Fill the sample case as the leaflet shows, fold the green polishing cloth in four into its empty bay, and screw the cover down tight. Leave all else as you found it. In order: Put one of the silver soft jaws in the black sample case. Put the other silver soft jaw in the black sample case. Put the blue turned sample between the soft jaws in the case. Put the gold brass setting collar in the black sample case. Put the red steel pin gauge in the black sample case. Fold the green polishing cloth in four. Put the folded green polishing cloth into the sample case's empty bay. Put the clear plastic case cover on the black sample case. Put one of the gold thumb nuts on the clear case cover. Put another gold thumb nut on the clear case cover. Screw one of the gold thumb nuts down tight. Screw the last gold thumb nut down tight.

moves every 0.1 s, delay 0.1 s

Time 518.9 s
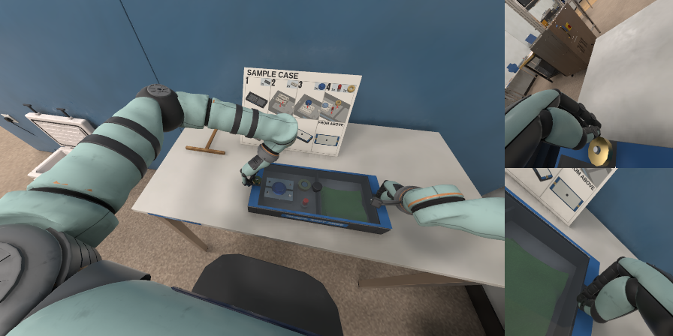C554 R595619308499600500543500590000t511536602i516541605m503539603e634539243 L498618328500600500584500555000t514460603i519452607m503457605e454549326 E514549

Lt499493497i499512496m500504498
Lt500485493i498518493m500506497
R501499499499498500500t503513495i499489495 L501497499500498501500t501484493
R500492499499495500500t502508498i500494497m500501500 L501490499500494500500t500492496i498512495m500501499
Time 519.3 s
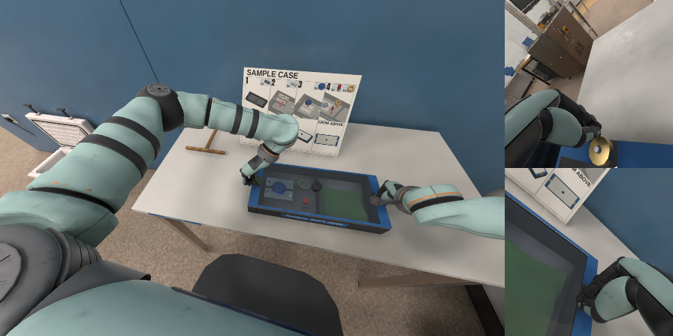C553 R595619308499600500545500589000t512536602i517540605m504539603e633539243 L498618328500600500585500553000t514459603i519454607m503460604e454549327 E514549

R500486500499492499500t501498501i500504500m499507501 L501484500500491500500t500502500i498503498m500496500
R500487500499489499500t501491502i500511501m500509501 L501487500500487500500t500514502i498492500m501491501
R501491501500486500500t501493502i500507500m499507501 L501493500500484500500t500508502i499498500m500494502
R503494502500485500500t501489502i500510501m499509501 L502497500500483500500t500512502i499494500m500490502
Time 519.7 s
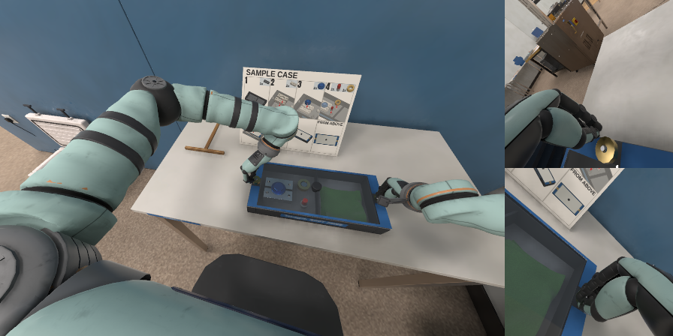C554 R595615308499600498535502594000t512535603i518544605m504545604e633536239 L499613328499600500577500564000t513461603i519455606m503458603e452545326 E514549

R503497502500484500500t500496501i499504500m499504500 L503498501500483500500t500505501i499497500m500496501
R503499502500484500500t500492500i499508500m500508500 L502498502500483499500t500508500i499492500m500492500
R504499502500484500500t500498500i500502500m500502500 L502498502500483499500t500502500i500498500m500498500
R503499502500485500500t500493500i500507500m500507500 L502499501500483500500t500506500i500494500m500494500
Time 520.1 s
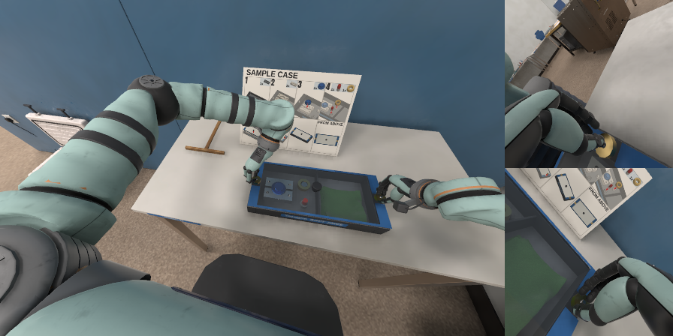C554 R596615310500600498511502599014t513526605i518553605m503553605e634534235 L500613329499600500558500582010t512472605i518449606m503450605e451545327 E514549

R503498502500485500500t500498500i500502500m500502500 L503499501500483500500t500502500i500498500m500498500
R503498502500486500500t500493500i500507500m500507500 L503499500500484500500t500507500i500493500m500493500
R502499502500488500500t500498500i500502500m500502500 L502499500500486500500t500502500i500498500m500498500
R501499502500489500500t500493500i500507500m500506500 L501499500500489499500t500507500i500494500m500494500
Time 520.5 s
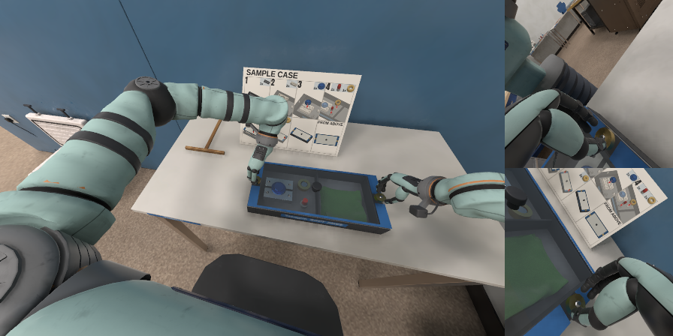C554 R598615311500600498488502599025t513521605i518558605m503559605e634533233 L502613330499600500535501594020t512477605i518444606m503444605e449546327 E514549

R501499502500492500500t500491500i500508500m500508500 L501499500500491499500t501510500i500490500m500490500
R500499500500496500500 Lt501511500i500490500m500489500
R499499499
hold
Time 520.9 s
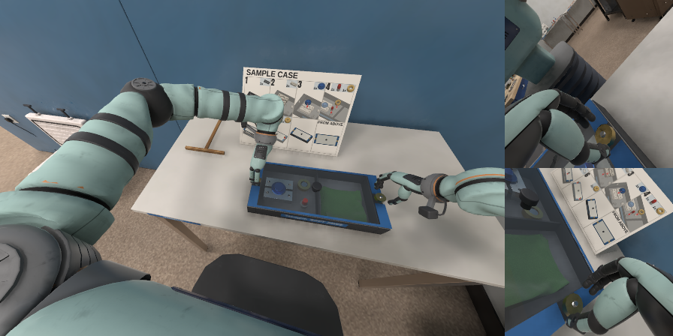C554 R599615312500600498476502597042t513512605i518567606m503567605e634532233 L503613330500600500522500598039t513486605i518435606m503434606e447546327 E514549

hold
R498501499t500501500i500499500m500499500e499499505 L497502499t499500500m500501500
R496504499 L495505498t500499500
R496506499 L496507498
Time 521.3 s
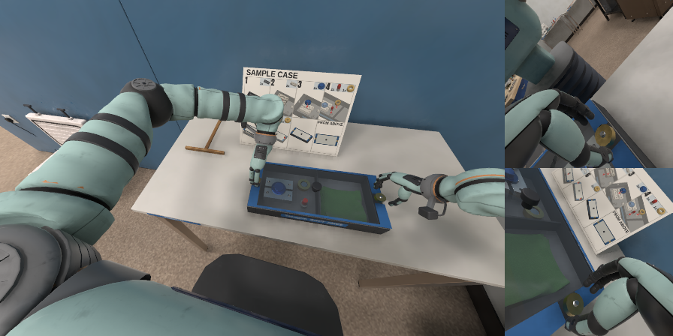C554 R599616312500600498476502597045t513511605i518568606m503568605e634532234 L502613330500600500522500598045t513490605i518432606m503431605e447547327 E514549

R498507498 L497508499
R500507498 L498508498
R500506499 L499507498
hold
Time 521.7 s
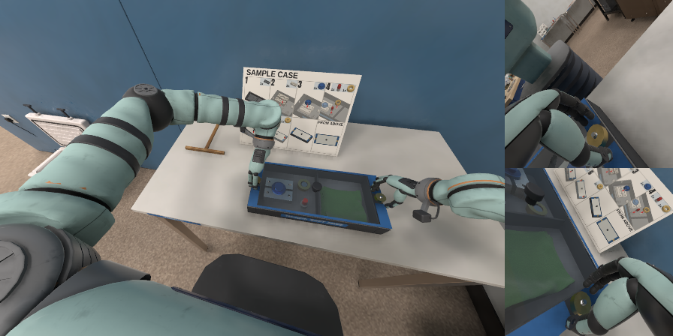C554 R598619312500600498476502597043t513511605i518567606m503567605e634534235 L501617329500600499522501598044t513489605i518432606m503432606e447549326 E514549

hold
hold
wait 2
R498498500
L498499499
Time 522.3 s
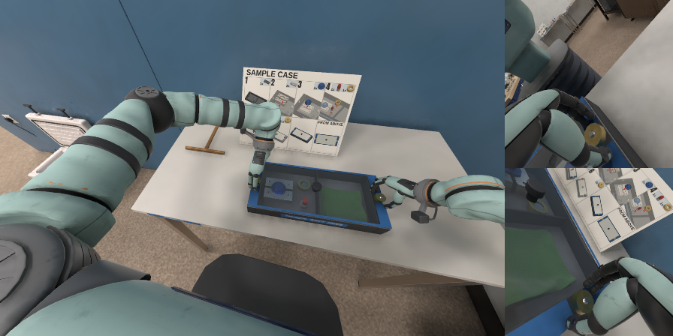C554 R598620312500600498476502597043t513511605i518567606m503567605e634534235 L501618329500600500522500598044t513489605i518432606m503432606e447550327 E514549

hold
hold
hold
R498498499t500501500i500499500 L500498501m500501500
Rt501509499i500494499m500497499 Lt500492499i500505499m500503499
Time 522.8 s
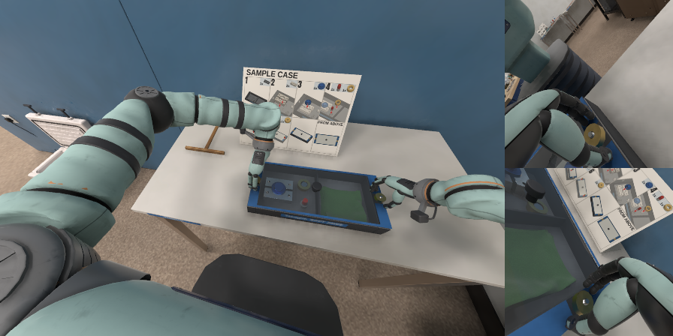C554 R598620312500600498476502597043t513511605i518567606m503567605e634534235 L501618329500600500522500598044t513489605i518432606m503432606e446550326 E514549

R498498499t500502500i500498500m500498500 L500498501t500498500i500502500m500503500
Rt500505500i500497500m500498500 L499498500t500497500i500503500m500502500
Rt501516496i499489498m500493499 Lt501485497i500510498m500506499
Rt499500500i500499500m500499500 Lt500499500i500502500m500502500
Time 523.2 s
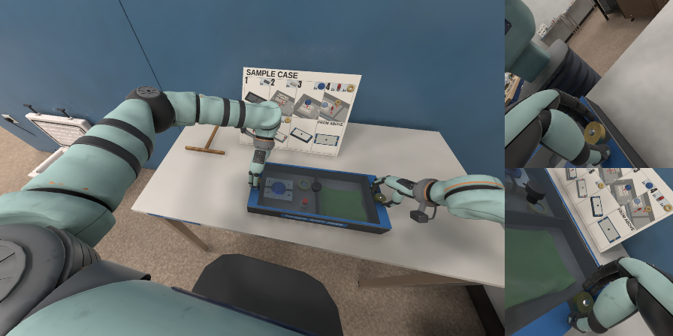C554 R598620312500600498476502597036t513516604i518564605m503565605e634534235 L502618330500600499522501597038t513485605i518435605m503435605e447550326 E514549

Rt500497500i500501500m500498500 Lt500492498i500506499m500504499
Rt499494501 Lt499506501i500497501m500500501
Rt500498500i500496500m500496500 Lt499503501i500504501m500504501
Ri500496500m500496500 Li500499501m500504501
